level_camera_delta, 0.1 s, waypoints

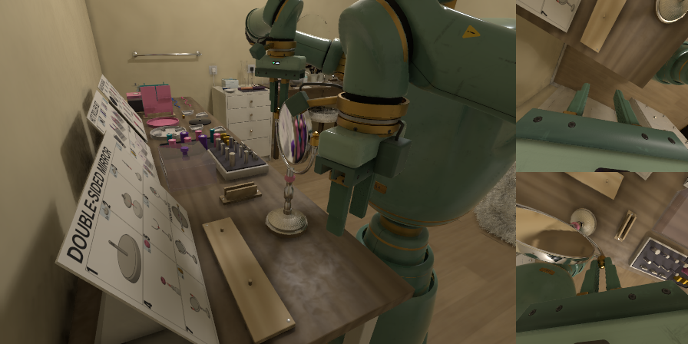R 53 160 677, 0 100 0, -89 0 46, 12. L 120 206 283, 0 100 1, 74 0 68, 45. Camera 459, 1 45 89, 100 -2 0

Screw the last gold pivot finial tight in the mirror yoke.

R501501500500553500488 L500500500500500500500
